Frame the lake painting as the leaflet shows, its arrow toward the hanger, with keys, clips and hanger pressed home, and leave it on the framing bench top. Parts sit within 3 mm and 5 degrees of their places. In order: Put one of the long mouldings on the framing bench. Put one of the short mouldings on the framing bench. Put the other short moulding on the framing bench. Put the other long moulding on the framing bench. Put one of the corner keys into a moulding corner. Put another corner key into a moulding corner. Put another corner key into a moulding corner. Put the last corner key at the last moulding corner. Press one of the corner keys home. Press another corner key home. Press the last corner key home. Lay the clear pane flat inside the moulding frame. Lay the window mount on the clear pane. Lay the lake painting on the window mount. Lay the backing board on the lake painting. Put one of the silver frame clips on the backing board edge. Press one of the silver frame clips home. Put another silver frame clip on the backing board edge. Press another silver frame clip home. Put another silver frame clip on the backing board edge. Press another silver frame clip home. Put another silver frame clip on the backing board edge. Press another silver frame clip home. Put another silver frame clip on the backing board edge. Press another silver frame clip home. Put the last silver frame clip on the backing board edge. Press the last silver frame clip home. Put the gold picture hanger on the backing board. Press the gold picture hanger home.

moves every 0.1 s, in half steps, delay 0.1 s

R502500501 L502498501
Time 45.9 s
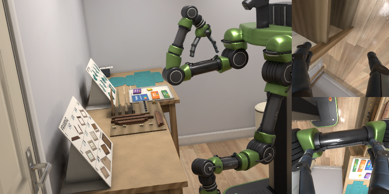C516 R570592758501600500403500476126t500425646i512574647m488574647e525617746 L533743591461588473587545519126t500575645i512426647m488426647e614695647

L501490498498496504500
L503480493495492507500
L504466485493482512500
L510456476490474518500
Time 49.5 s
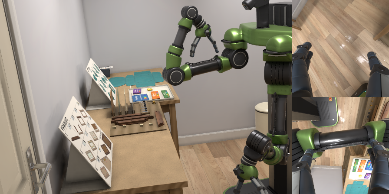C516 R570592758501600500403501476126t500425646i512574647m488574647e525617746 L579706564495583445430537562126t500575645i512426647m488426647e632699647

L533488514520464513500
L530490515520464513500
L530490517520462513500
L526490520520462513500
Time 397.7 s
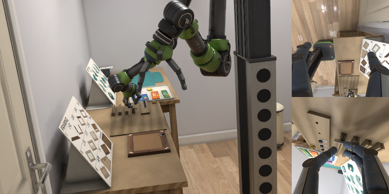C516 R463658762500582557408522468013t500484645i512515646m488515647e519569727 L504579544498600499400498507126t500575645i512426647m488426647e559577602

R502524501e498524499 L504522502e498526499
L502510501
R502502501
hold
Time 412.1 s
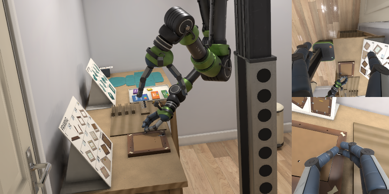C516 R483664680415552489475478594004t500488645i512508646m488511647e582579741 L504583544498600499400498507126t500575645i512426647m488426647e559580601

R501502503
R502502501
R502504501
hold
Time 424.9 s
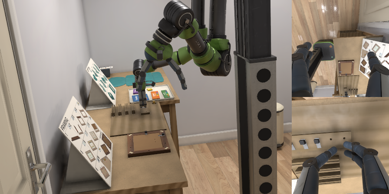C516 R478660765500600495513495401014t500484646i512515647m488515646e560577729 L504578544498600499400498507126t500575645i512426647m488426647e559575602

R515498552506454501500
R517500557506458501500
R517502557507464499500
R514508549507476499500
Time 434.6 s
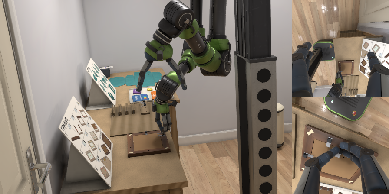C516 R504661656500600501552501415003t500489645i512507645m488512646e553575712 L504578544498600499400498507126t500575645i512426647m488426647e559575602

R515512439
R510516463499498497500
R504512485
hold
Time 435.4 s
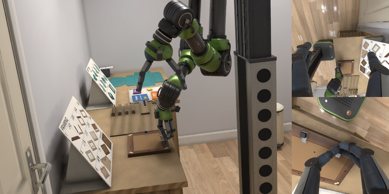C516 R506663643502600501554499416003t500489645i512507645m488512646e549572699 L504578544498600499400498507126t500575645i512426647m488426647e559575602

hold
hold
R501500503
hold
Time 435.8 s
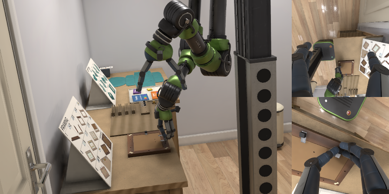C516 R506664643502600501554499416003t500488645i512507645m488511645e548572699 L504578544498600499400498507126t500575645i512426647m488426647e559575602

R500502504
R498502504
R498504504501500498500m500496499
hold
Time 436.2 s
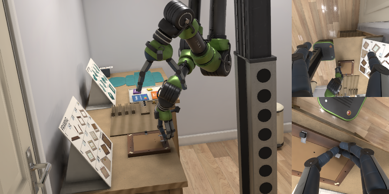C516 R506664643503600501554499416003t500488645i512507645m488511645e548572699 L504578544498600499400498507126t500575645i512426647m488426647e559575602

R501502503
hold
hold
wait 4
R501500503
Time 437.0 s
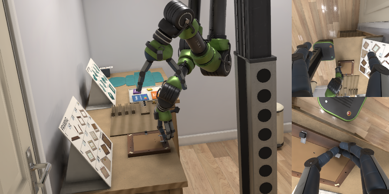C516 R506665643503600501554499416003t500488645i512507645m488511646e548571698 L504578544498600499400498507126t500575645i512426647m488426647e559575602

R499500502
hold
hold
R501500503
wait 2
R501502503
hold
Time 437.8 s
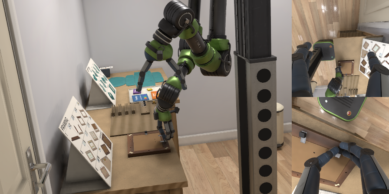C516 R505665643503600501554499416003t500488645i512507645m488511646e548571698 L504578544498600499400498507126t500575645i512426647m488426647e559575602

R501502503
hold
hold
R502502501
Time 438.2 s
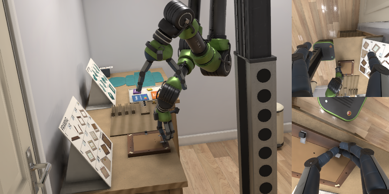C516 R505665643503600501554499416003t500488645i512507645m488511646e548571698 L504578544498600499400498507126t500575645i512426647m488426647e559575602

hold
R502502501
R502502501
hold
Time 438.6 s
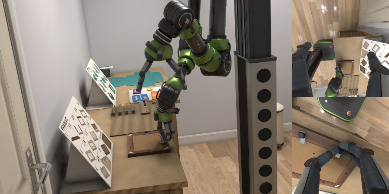C516 R505666643503600501554499416003t500488645i512507645m488511646e547571697 L504578544498600499400498507126t500575645i512426647m488426647e559575602

R503504503
hold
R503504503
hold
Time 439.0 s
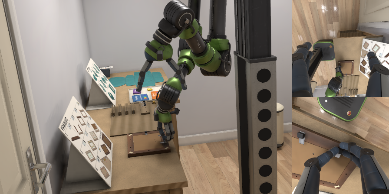C516 R505666643503600501554499416003t500488645i512507645m488511646e547571697 L504578544498600499400498507126t500575645i512426647m488426647e559575602

R502502501
hold
hold
hold
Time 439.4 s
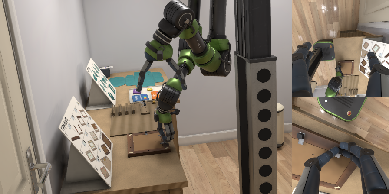C516 R506667643503600501554499416003t500489645i512507645m488511646e547571697 L504578544498600499400498507126t500575645i512426647m488426647e559575602

Rm500496499
Rt500501500m500499500
Rt500499500i500501500m500501500
Rt500498500i500503500m500502500
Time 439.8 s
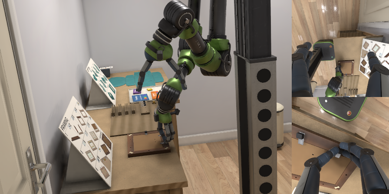C516 R506667643503600501554499416004t500488645i512507645m488512646e547571697 L504578544498600499400498507126t500575645i512426647m488426647e559575602

Rt500497500i500504500m500503500
Rt500497500
hold
Ri500504501
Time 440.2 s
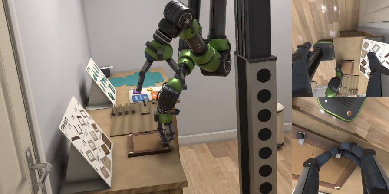C516 R506667643503600501554499416011t500485645i512510645m488515646e547571697 L504578544498600499400498507126t500575645i512426647m488426647e559575602

Rt500499500i500504501m500501500
Ri500504501
R501498503t500499501i500503501
R501496503
R501492503
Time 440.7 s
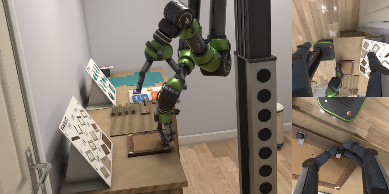C516 R506667643503600501554499416014t500484645i512514646m488515646e547571697 L504578544498600499400498507126t500575645i512426647m488426647e559575602

R502486501
R502482501
R502480501
R502482501
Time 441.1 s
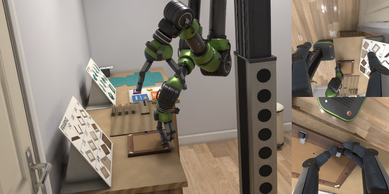C516 R505665643503600501554499416015t500483646i512515646m488515646e548571698 L504578544498600499400498507126t500575645i512426647m488426647e559575602

R502486496
R504490491
R504494486
R505498483
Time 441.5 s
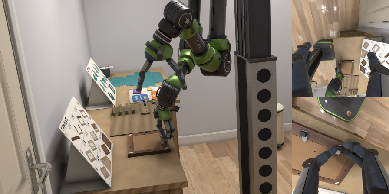C516 R506663642503600501554499416015t500483646i512515646m488516646e548571698 L504578544498600499400498507126t500575645i512426647m488426647e559575602

R504500485
R504500486
R503502493
R502502494
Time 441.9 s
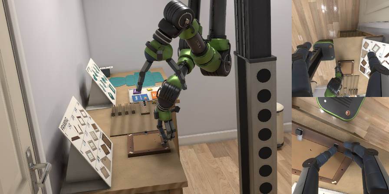C516 R506663640503600501554499416015t500483646i512515646m488516646e547570695 L504578544498600499400498507126t500575645i512426647m488426647e559575602

hold
hold
hold
hold
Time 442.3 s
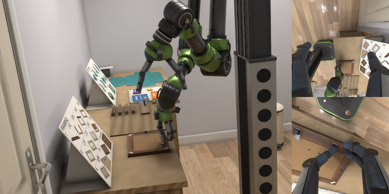C516 R506663639503600501554499416015t500483646i512515646m488516646e547570694 L504578544498600499400498507126t500575645i512426647m488426647e559575602

R502498505
R501498509
R501498513
R500500515
R500500515
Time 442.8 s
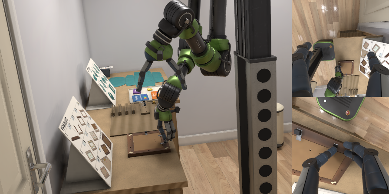C516 R506663640503600501554499416015t500483646i512515646m488516646e547570695 L504578544498600499400498507126t500575645i512426647m488426647e559575602

R500500515
R500500515
R500502515
R501506513
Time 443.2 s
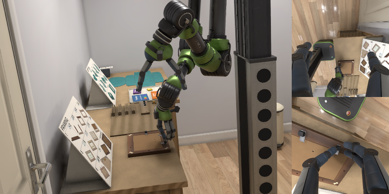C516 R506663642503600501554499416015t500483646i512515646m488516646e548571697 L504578544498600499400498507126t500575645i512426647m488426647e559575602

R500510511
R501512507
R501512503
R502510501
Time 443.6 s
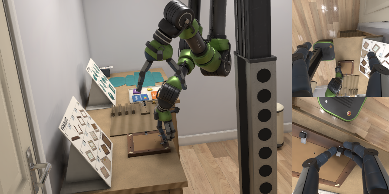C516 R506665643503600501554499416015t500483646i512515646m488516646e548571698 L504578544498600499400498507126t500575645i512426647m488426647e559575602

R502508501
R502506501
hold
hold
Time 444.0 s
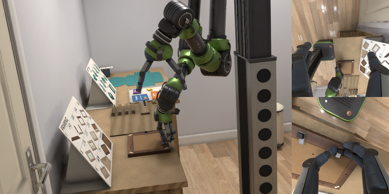C516 R506667643503600501554499416015t500483646i512515646m488516646e547571697 L504578544498600499400498507126t500575645i512426647m488426647e559575602

hold
Rt500502500i500499500m500499500
R499498502t500506500i500496500m500495500
hold
Ri500496500m500495500
Rt500503498i500499499m500499499
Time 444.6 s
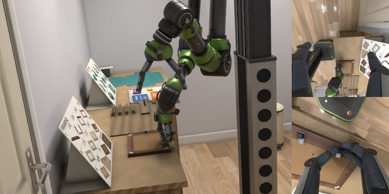C516 R505667643503600501554499416007t500488646i512512646m488512647e547571697 L504578544498600499400498507126t500575645i512426647m488426647e559575602

Rt500505497i500498499m500497498
hold
Ri500498500m500495499
hold
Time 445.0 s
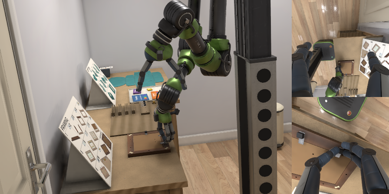C516 R505667643503600501554499416005t500490644i512510646m488513646e547571697 L504578544498600499400498507126t500575645i512426647m488426647e559575602

Rt500503499m500495498
hold
Rm500495498
hold
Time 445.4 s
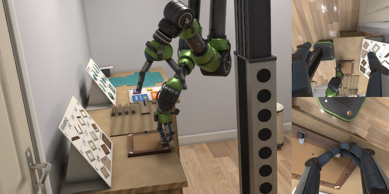C516 R505667643503600501554499416004t500489645i512509646m488512646e547571697 L504578544498600499400498507126t500575645i512426647m488426647e559575602

hold
R502500501500506500500
R502500501500512500500
R502498501500516500500
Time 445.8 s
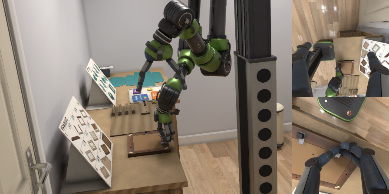C516 R505667643503600501552499415004t500489645i512509646m488512646e547571697 L504578544498600499400498507126t500575645i512426647m488426647e559575602

R502498501500518500500
hold
hold
hold
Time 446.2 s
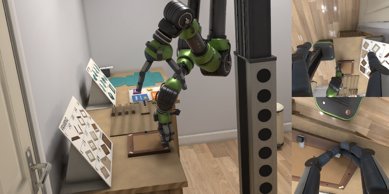C516 R505667643504600501545499411004t500489645i512509646m488512646e546570695 L504578544498600499400498507126t500575645i512426647m488426647e559575602

hold
Rt500502500m500497499
Rt500501500m500499500
Rt500499500i500502500m500502500
Rt500497500i500503500m500503500
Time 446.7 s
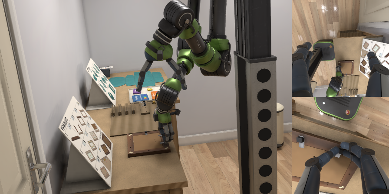C516 R505667643504600501545499411005t500489645i512509646m488512646e546570695 L504578544498600499400498507126t500575645i512426647m488426647e559575602

Ri500504500m500503500
Rt500498500m500502500
hold
Rt500498500i500502501
